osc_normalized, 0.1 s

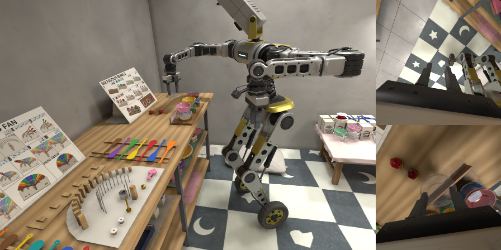R 462 -278 131, 0 -1 -100, -88 -47 0, 53. L 265 419 166, 0 0 -100, -15 -99 0, 32. Base. Camera 675 1127 552, -18 -89 -43, -97 24 -9

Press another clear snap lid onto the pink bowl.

[-0.017, 0.146, 0.017, 0.000, 0.000, 0.000, 0.18, 0.000, 0.000, 0.000, 0.000, 0.000, 0.000, 0.41, 0.000, 0.000, 0.000]
